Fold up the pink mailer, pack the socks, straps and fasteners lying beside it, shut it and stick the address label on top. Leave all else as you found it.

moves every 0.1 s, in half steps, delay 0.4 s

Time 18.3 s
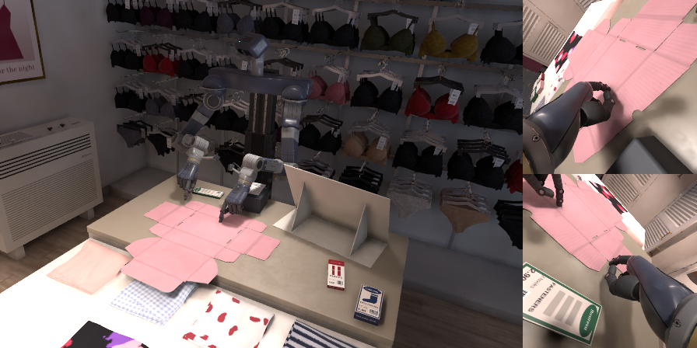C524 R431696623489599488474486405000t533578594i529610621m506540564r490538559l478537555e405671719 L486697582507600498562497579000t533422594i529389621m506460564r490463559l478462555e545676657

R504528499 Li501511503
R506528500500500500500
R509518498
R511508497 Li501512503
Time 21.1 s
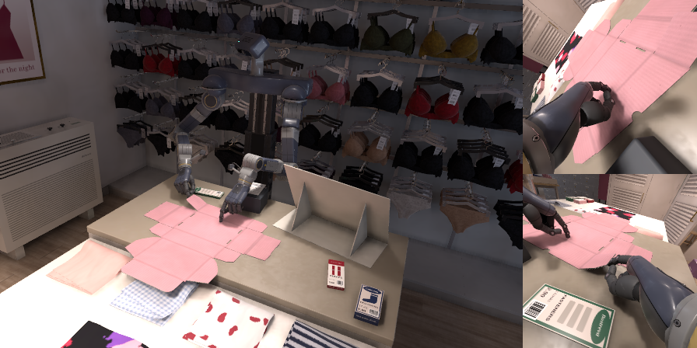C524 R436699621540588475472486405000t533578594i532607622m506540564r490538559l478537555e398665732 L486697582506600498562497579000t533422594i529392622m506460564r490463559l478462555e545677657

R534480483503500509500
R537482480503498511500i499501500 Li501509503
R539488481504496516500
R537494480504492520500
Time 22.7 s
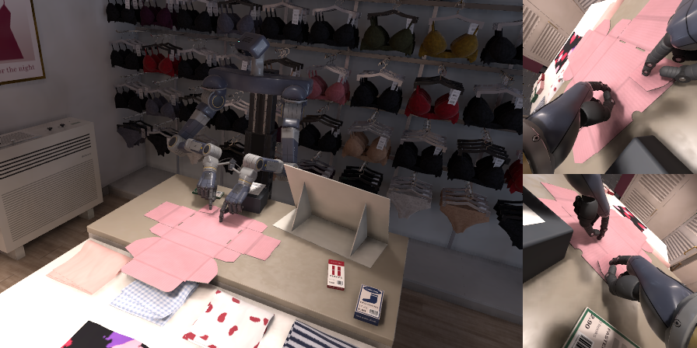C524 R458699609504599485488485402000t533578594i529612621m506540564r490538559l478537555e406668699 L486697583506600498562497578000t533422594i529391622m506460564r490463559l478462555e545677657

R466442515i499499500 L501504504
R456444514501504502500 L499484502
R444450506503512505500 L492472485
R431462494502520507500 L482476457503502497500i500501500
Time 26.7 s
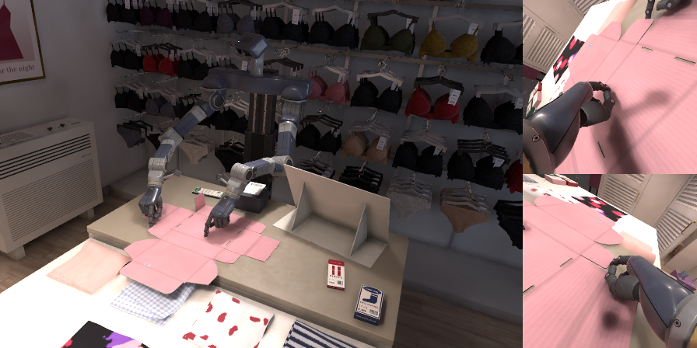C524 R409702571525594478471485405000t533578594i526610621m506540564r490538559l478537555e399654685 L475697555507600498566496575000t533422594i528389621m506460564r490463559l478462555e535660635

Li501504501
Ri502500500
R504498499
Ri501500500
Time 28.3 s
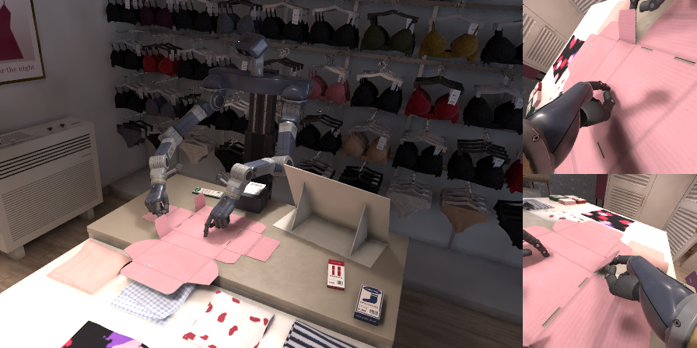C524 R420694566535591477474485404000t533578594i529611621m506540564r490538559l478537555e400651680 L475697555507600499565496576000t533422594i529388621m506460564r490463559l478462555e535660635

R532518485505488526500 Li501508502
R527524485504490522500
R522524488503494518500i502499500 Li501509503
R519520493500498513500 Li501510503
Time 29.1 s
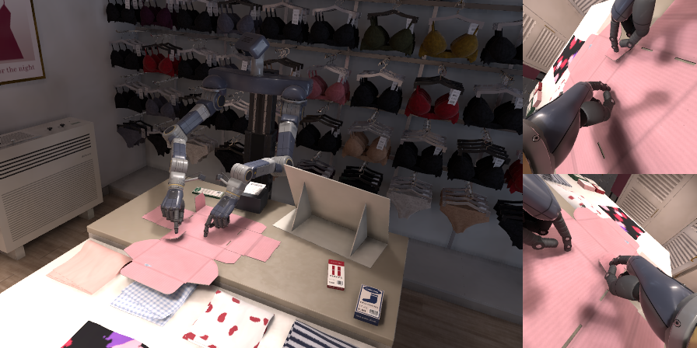C524 R433697558507599485491486401000t533578594i528610621m506540564r490538559l478537555e409644666 L475697555507600498565496576000t533422594i529388621m506460564r490463559l478462555e535660635

R476444516i500499501
R465436519 L505514510
R456436526499504502500 L505496512i500512504
R453440538501510504500 L506478514i500512504
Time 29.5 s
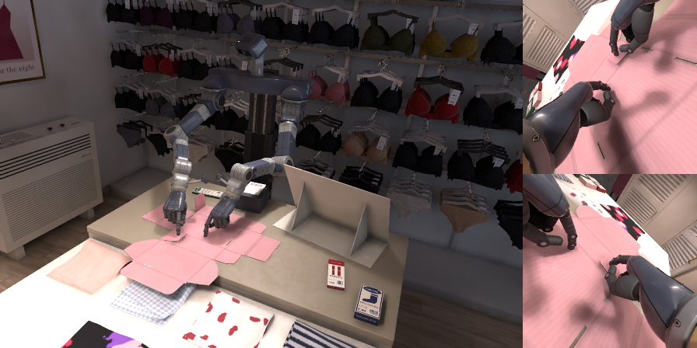C524 R434698558504599485491485402000t533578594i529610621m506540564r490538559l478537555e409644666 L475697555507600498565497576000t533422594i529389621m506460564r490463559l478462555e535660635

R448452555503520509500e456484535 L517474528504498495500
R446466574504528514500 L528480544i500496499
R449494585505522518500 L530498547502498499500i500491498
R454522590506512523500 L524508539502496501500i500491497
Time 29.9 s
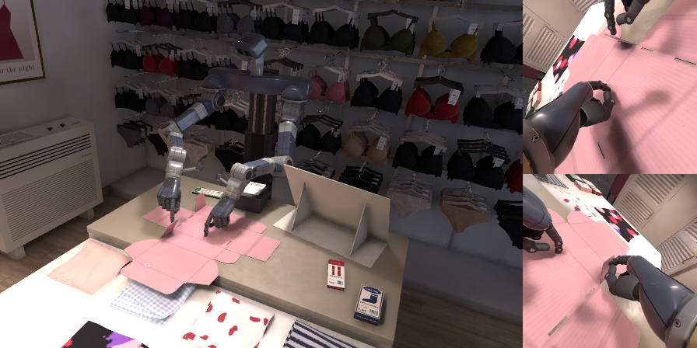C524 R428687561504599485491485402000t533578594i529610622m506540564r490538559l478537555e401641670 L475697555507600499565496576000t533422594i529391621m506460564r490463559l478462555e535660635

R456542591509508526500 L514516523
R458548590509506526500e479520561 L505522510i500498499
R459546586507504525500e481518563 L501522502
R459542581508502523500e485518562 L500520500
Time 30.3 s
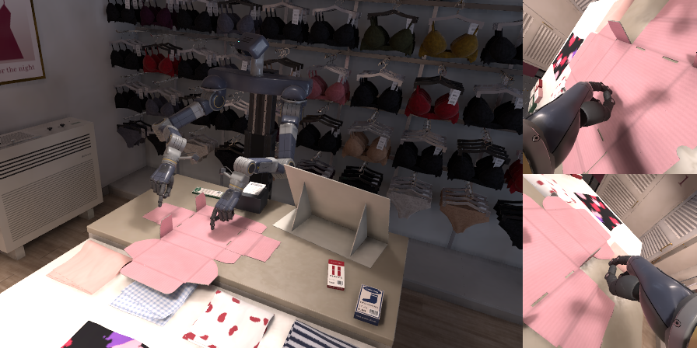C524 R414678577491599487476485404000t533578594i529610622m506540564r490538559l478537555e392641680 L480693563509600501564493576000t533422594i529396623m506460564r490463559l478462555e539664639

R466534565507502519500 L501522502
R476526543506502514500 Li500499500
R487518521 Li500499500
hold
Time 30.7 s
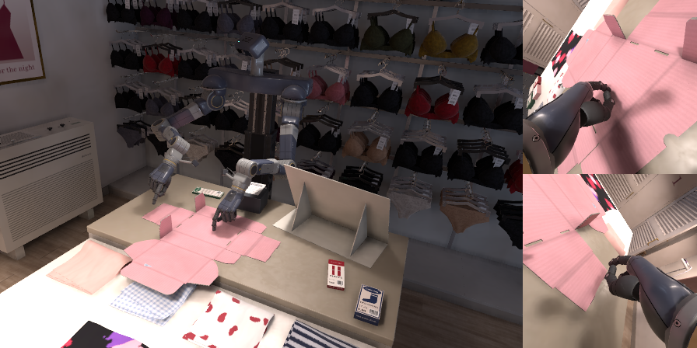C524 R404687596472596492474484405000t533578594i529610622m506540564r490538559l478537555e387646695 L481697566509600501563494577000t533422594i529391621m506460564r490463559l478462555e540667642

hold
Li500497499
hold
Li500496499
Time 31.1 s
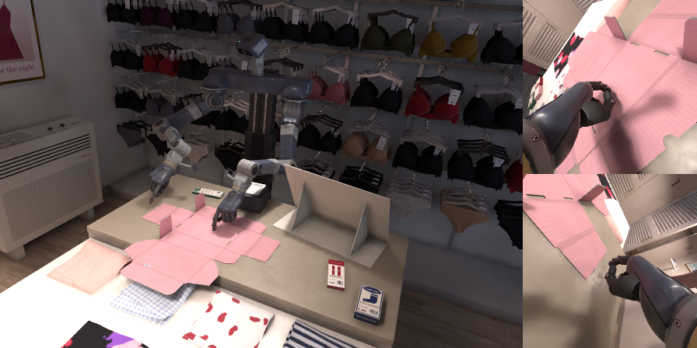C524 R398692607462593495475485404000t533578594i529610622m506540564r490538559l478537555e386649703 L481697566507600499564496577000t533422594i529392622m506460564r490463559l478462555e541668643

R501500498
R499500498
hold
hold
hold
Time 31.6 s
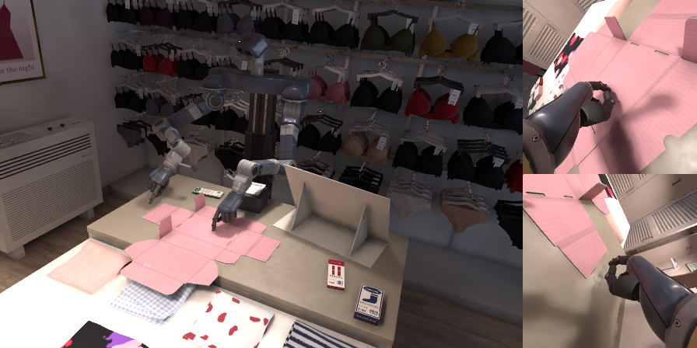C524 R398693607462593496474485404000t533578594i529610622m506540564r490538559l478537555e386649703 L481697565507600499564497577000t533422594i529390621m506460564r490463559l478462555e541668643

R503520497
R507540492
R509540492
R508528494
R511516493e504500487 Li501500500
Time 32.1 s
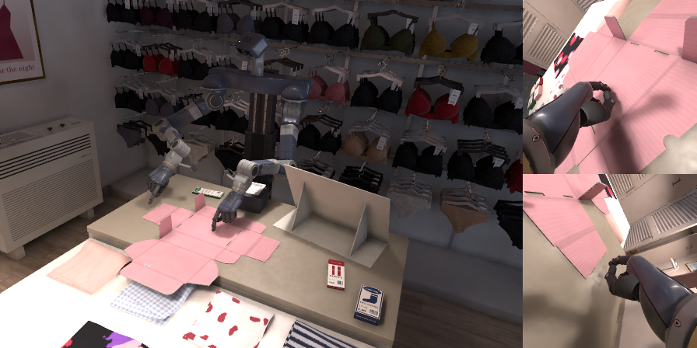C524 R397693607462593496474485404000t533578594i529610622m506540564r490538559l478537555e386649703 L481697565507600499564497577000t533422594i529389621m506460564r490463559l478462555e541668643

R512512493501500498500e502498486
R508512494500498485500 Li500501500
R504512499497496470500i503498500
R499512502494494465500 Li500501501
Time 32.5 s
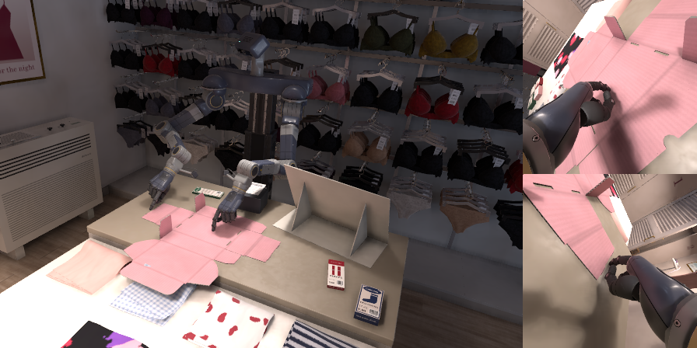C524 R399699605462592495474485405000t533578594i528611621m506540564r490538559l478537555e388652702 L481697565507600499564497577000t533422594i529389621m506460564r490463559l478462555e541668643

R500512500495492463500i504496501
R502510499495492463500
R505510497495494463500i505496502e491492524
R507510498495492463500i505496502e488486519 Li501500500
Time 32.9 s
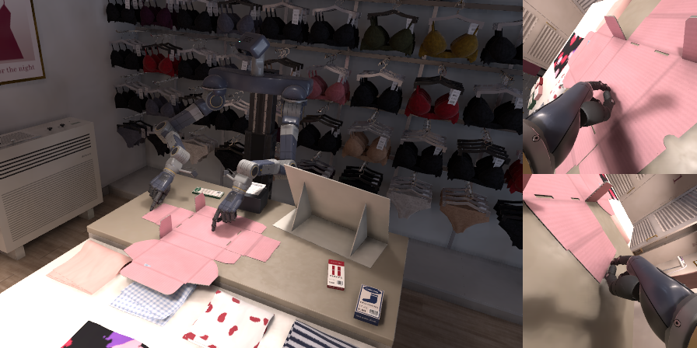C524 R400701604472596492473484405000t533578594i526613620m506540564r490538559l478537555e388653704 L481697565507600499564497577000t533422594i529389621m506460564r490463559l478462555e540668643

R507510498495492463500i505495502e487484517
R509508497495492463500i506494502e486484512 Li501499499
R511506497494490465500i506493502e487482509
R513504498494490465500 Li502501500
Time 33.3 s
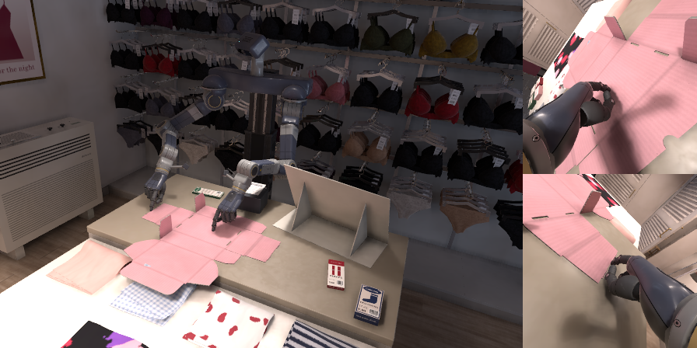C524 R400702604495599485473484405000t533578594i526613620m506540564r490538559l478537555e387653712 L481697566507600499563497577000t533422594i528390622m506460564r490463559l478462555e540668643

R513498498493490467500i507493502 Li502504501
R516488496495492475500i507493502 Li502505502
R516482495i507494502e495494494
R516486496499494496500 Li502505502
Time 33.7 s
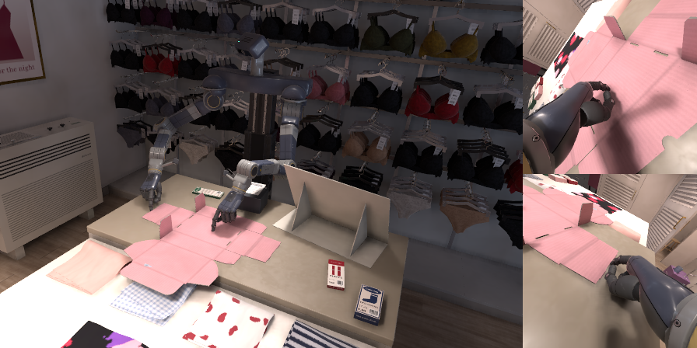C524 R400702603525594477472485405000t533578594i526611620m506540564r490538559l478537555e384650716 L481698565507600499563496577000t533422594i528387620m506460564r490463559l478462555e540668643

Ri499504499 Li502507502
Ri495506498
R499498502 L502514507
Li501510504
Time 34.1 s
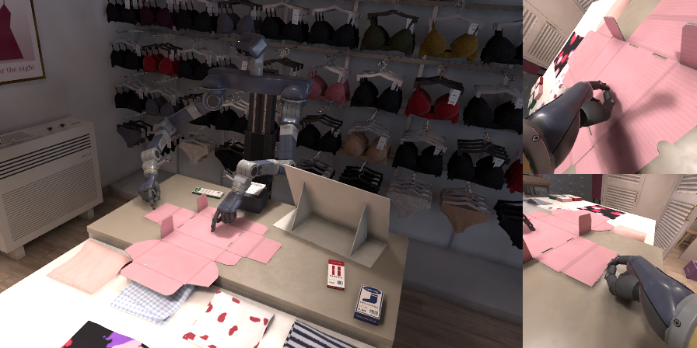C524 R402701602542587475473486405000t533578594i532604623m506540564r490538559l478537555e384650717 L481698565507600499563496578000t533422594i528386620m506460564r490463559l478462555e541668643

Ri499501500 Li501510504
R502496501 Li501511504
R503496503 Li502509504
Li502510504
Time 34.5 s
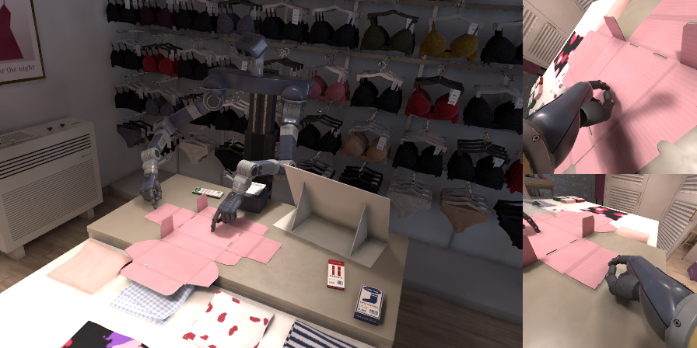C524 R403700602543587475474486404000t533578594i530609621m506540564r490538559l478537555e384650717 L481698565507600499563496578000t533422594i529386619m506460564r490463559l478462555e541668643

Li501511504
Li501512504
Li501513504
R501498502503502509500
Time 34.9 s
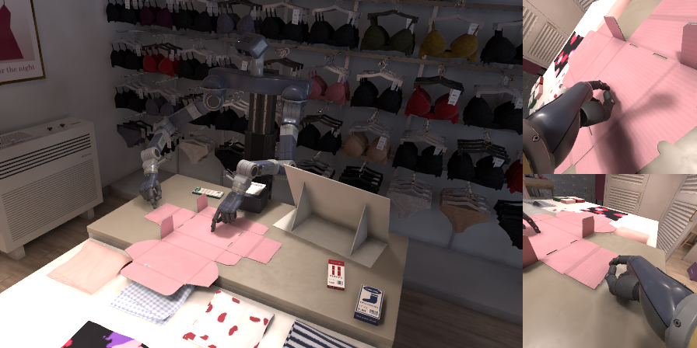C524 R403699603543587475474486404000t533578594i529610621m506540564r490538559l478537555e384650717 L481698565507600499563496578000t533422594i529387620m506460564r490463559l478462555e540668643

R501496504508504523500 Li501514505
R503492505509506532500
R503490505510506535500 Li501514505
R501490504510506536500
R501490504510506536500 Li502513504
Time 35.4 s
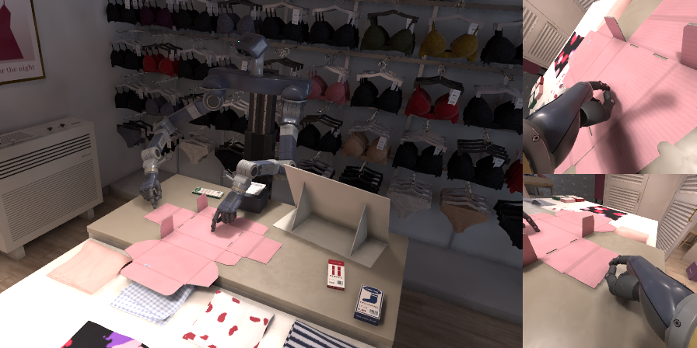C524 R403700603540588476474486405000t533578594i529610621m506540564r490538559l478537555e383649717 L481697565507600499563497578000t533422594i529387620m506460564r490463559l478462555e540668643

R503492505510506536500
R501492504512506537500
R503492503512506537500e502490459
R503492503510506536500e503488457 Li501513504
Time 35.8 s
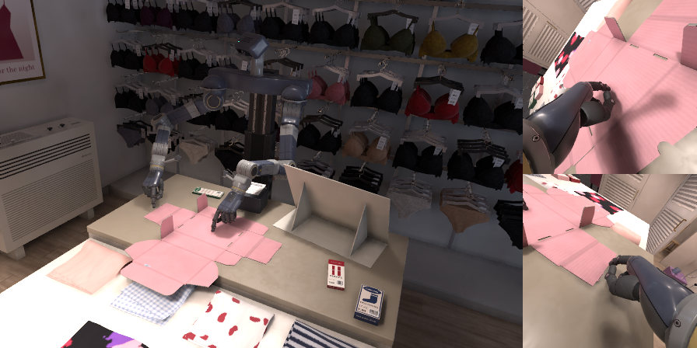C524 R402698604516597481473486405000t533578594i529610621m506540564r490538559l478537555e381645714 L481697565507600499563497578000t533422594i529388621m506460564r490463559l478462555e540668643

R503494505510506536500e505490456
R503494505510506536500 Li500514503
R504502501508504528500
R504518499504502514500 Li500515503
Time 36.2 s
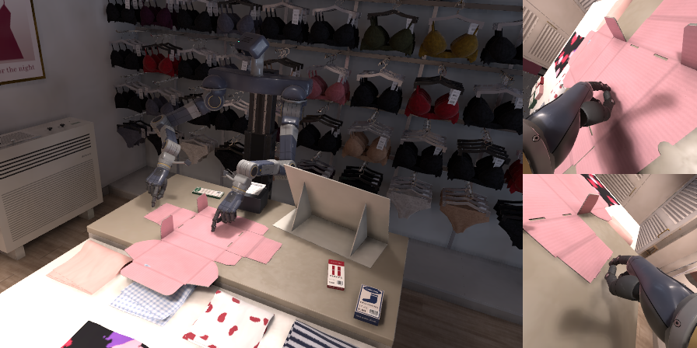C524 R401696605488599489473486405000t533578594i529610621m506540564r490538559l478537555e382645708 L481697565507600499563497578000t533422594i529389621m506460564r490463559l478462555e540668643

R506526500 L504518507506502494500
R506528500 Li500515504
R509520497 L505518510i499515504
R514510494
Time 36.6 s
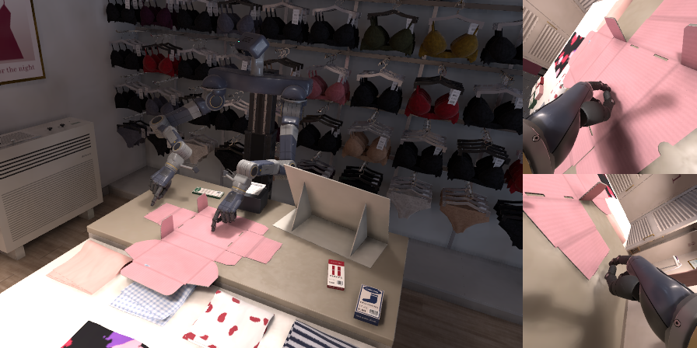C524 R400695606464593496472485405000t533578594i529610621m506540564r490538559l478537555e384644699 L481697565507600499563497578000t533422594i529390621m506460564r490463559l478462555e540668643

R514510496500498492500
R507512498497496476500i503498501e494502519
R504512499493494467500e489502536
R502512501492494464500i504496502e490504539
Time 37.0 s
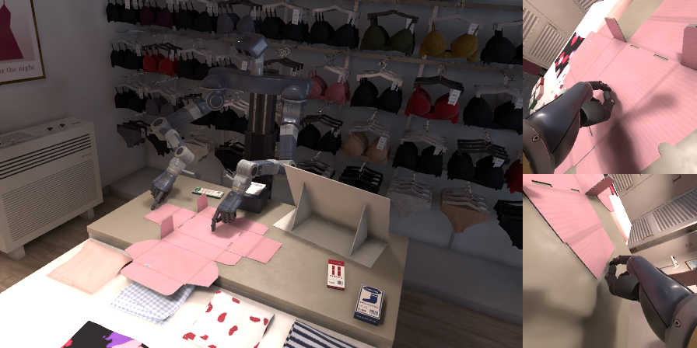C524 R401700606462592496472484405000t533578594i527611621m506540564r490538559l478537555e386646698 L481697565507600498563497578000t533422594i529392621m506460564r490463559l478462555e540668643

R502512501493494462500i504494502 Li499513504
R502512499493492462500
R502512499495492463500i505493502 Li500512504
R506512500495492463500i505493503 Li500510503
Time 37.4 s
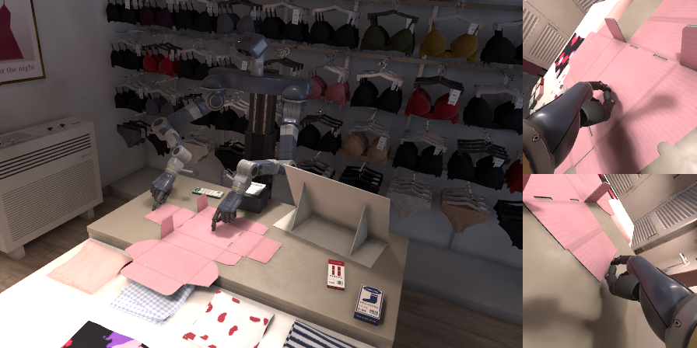C524 R403701605475596491472484405000t533578594i526614620m506540564r490538559l478537555e385647702 L481697565507600498563497577000t533422594i529392621m506460564r490463559l478462555e540668643

R507510498495492463500
R511508497495492463500i506492503e483470507 Li500509503
R514506496493490462500
R514504496492490464500i507492502e486472498 Li501508502
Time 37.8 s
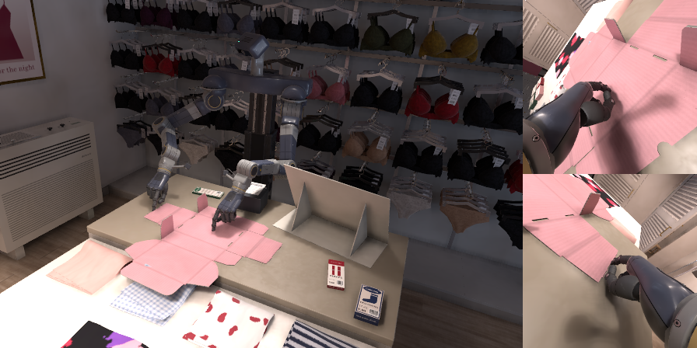C524 R403702604501598483471484406000t533578594i526613620m506540564r490538559l478537555e383648711 L481697565507600498563497577000t533422594i528392622m506460564r490463559l478462555e540668643

R512494495494492471500i505492502e496492501 Li501509502
R511482497496496484500e501504504 Li501509502
R511480499500496494500e501504502 Li501507502
R508486500 Li501506501
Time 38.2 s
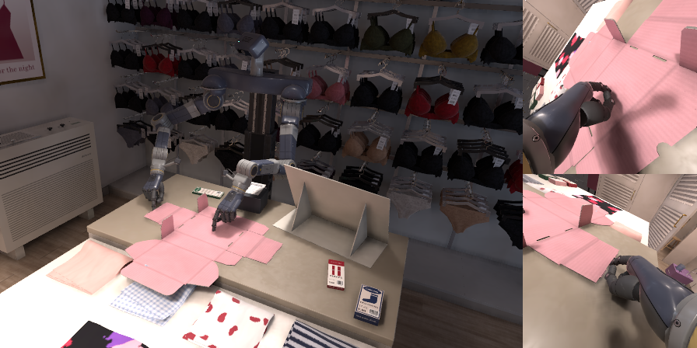C524 R404703604528593476471485406000t533578594i528611621m506540564r490538559l478537555e381644715 L481697565507600498563497577000t533422594i528393623m506460564r490463559l478462555e540668643

Ri502500500 Li501505501
Ri501502500
hold
Ri500503499
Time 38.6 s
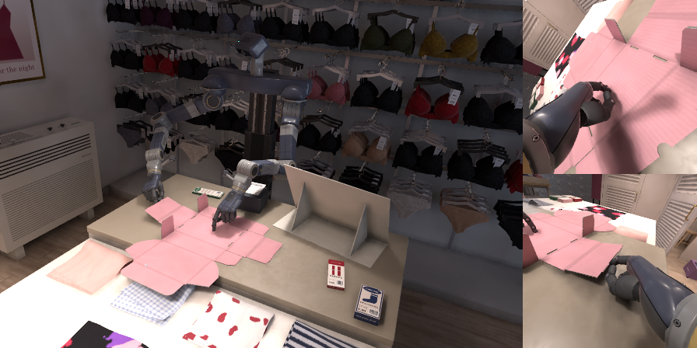C524 R406700603542587474471486405000t533578594i532603623m506540564r490538559l478537555e380644716 L481697565506600498563497577000t533422594i529393622m506460564r490463559l478462555e541668643

Ri499502499
R502500499i498503499 Li500506502
Ri498504499
R501500498i498504499 Li500505502
Ri497504499
Ri498503499
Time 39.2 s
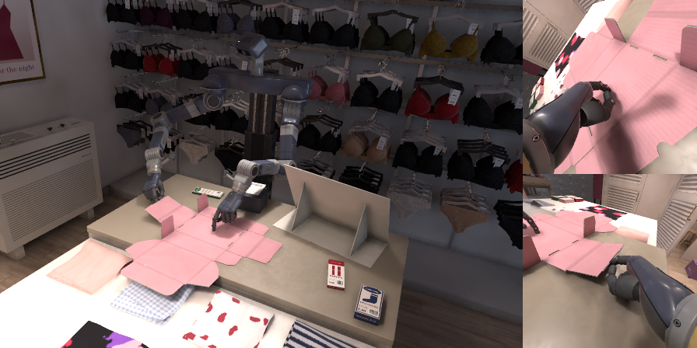C524 R406700603542587475472486405000t533578594i532606623m506540564r490538559l478537555e380644716 L481697565507600498563497577000t533422594i529392622m506460564r490463559l478462555e541668643

Ri499503499 Li501504502
Ri500502499
R504492499i500502499 Li501503501
R509476497499502502500
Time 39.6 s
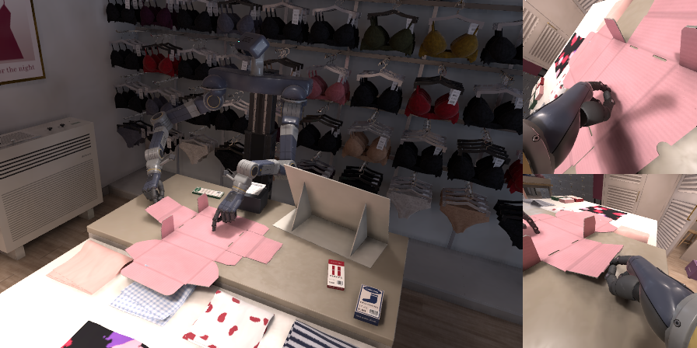C524 R406700603542587475472486405000t533578594i529610622m506540564r490538559l478537555e380644716 L481697565507600498563497577000t533422594i528392622m506460564r490463559l478462555e541668643

R514458494501502504500i501500499
R519448493502502507500
R526444491503502511500i501498500 Li501502501
R531442487504502514500i502498500
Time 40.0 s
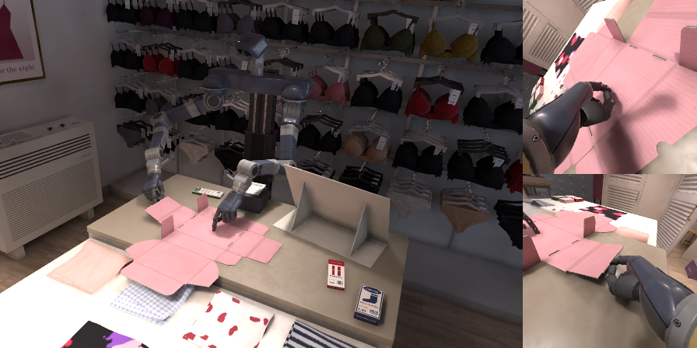C524 R406699603542587475472486405000t533578594i528613621m506540564r490538559l478537555e380643716 L481697565507600498563497577000t533422594i528392622m506460564r490463559l478462555e541668643

R539440481506500514500e493472460
R546442479504500514500i502498501e496470451
R551448476502500509500e501476450 Li502502500
R554456475i501498501e507486450 Li502501500
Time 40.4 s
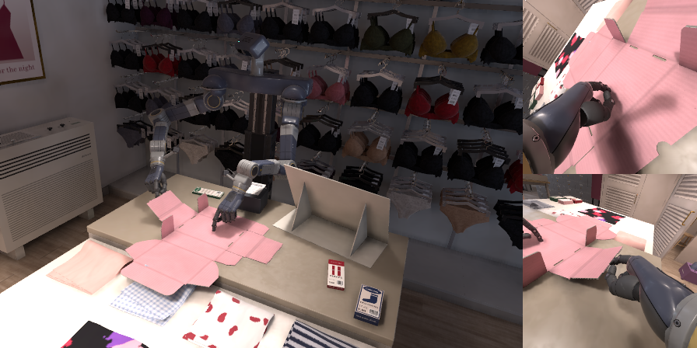C524 R409689602537590475471486405000t533578594i528612620m506540564r490538559l478537555e378639714 L481697565507600498563497577000t533422594i528392622m506460564r490463559l478462555e541668643

R556464473i501498501e509486449
R557472471
R537484480
R496502501 Li501501500
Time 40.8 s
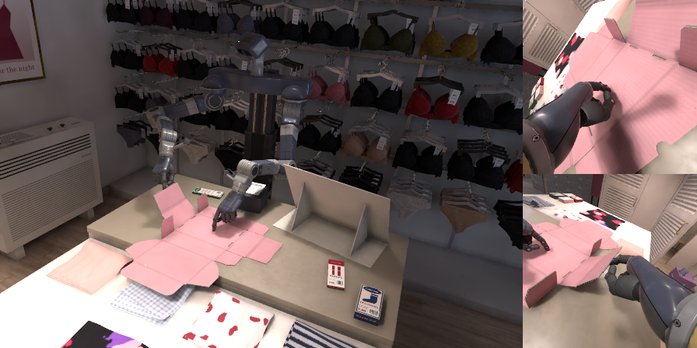C524 R418676597528593477471486405000t533578594i529610621m506540564r490538559l478537555e377633704 L481697565507600498563497577000t533422594i529391622m506460564r490463559l478462555e541668643

R459510519501500502500i501500500 L500508506
R443506531503502509500i501501500 L498488506
R443492535504496516500e480470538 L499462504i501502501
R454476540504486522500i500502500e479452533 L508438502i500501501
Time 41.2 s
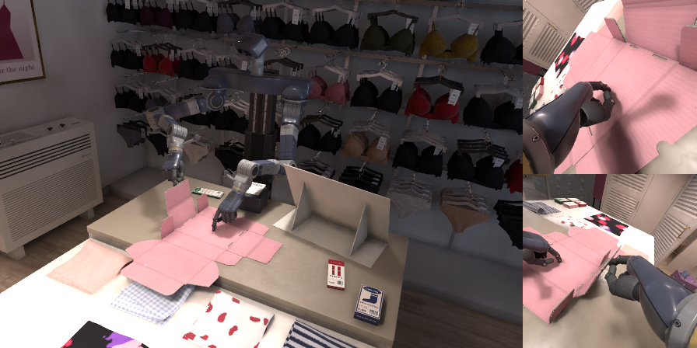C524 R429670592528593478471486405000t533578594i529608622m506540564r490538559l478537555e380631695 L481697565507600498563497577000t533422594i529391621m506460564r490463559l478462555e541668643

R473464542505474525500e481442530 L523426501i499499500
R495458536504460522500i499500500e485444521 L541422496
R511462526502456515500e492458512 L550424494
R516468515501460511500e497474503 L548430492
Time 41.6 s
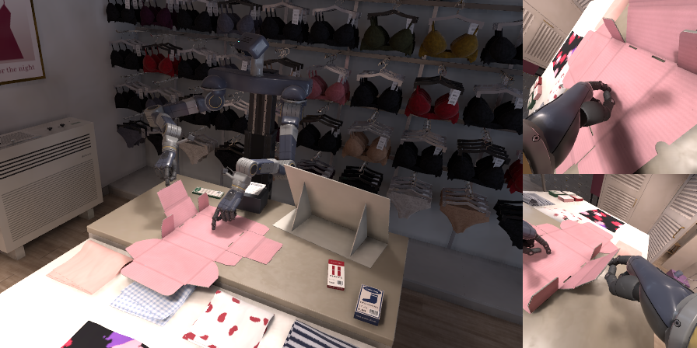C524 R419672596523595479471486405000t533578594i530609622m506540564r490538559l478537555e376629702 L481696566509600501563494577000t533422594i530391621m506460564r490463559l478462555e540667641

R512478510500472508500e498482499 L540440491
R506490506501486504500 L532452497
L523466501
L512482502
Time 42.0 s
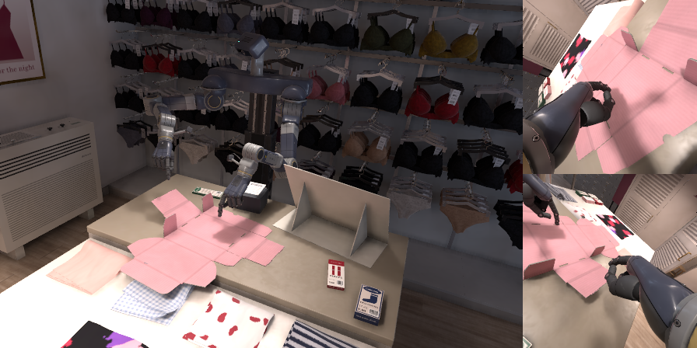C524 R414663605511598485501485401000t533578594i529609622m506540564r490538559l478537555e373618708 L488678565509600501563493577000t533422594i529391622m506460564r490463559l478462555e542662637

hold
hold
hold
hold
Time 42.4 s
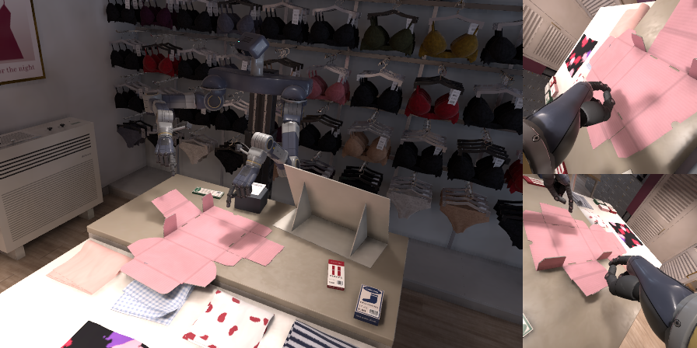C524 R416660606509599487514486402000t533578594i529609622m506540564r490538559l478537555e373615708 L495667564509600501563493577000t533422594i529391621m506460564r490463559l478462555e544659633

hold
R501500502 L499500502
hold
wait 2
R503498503t500499502
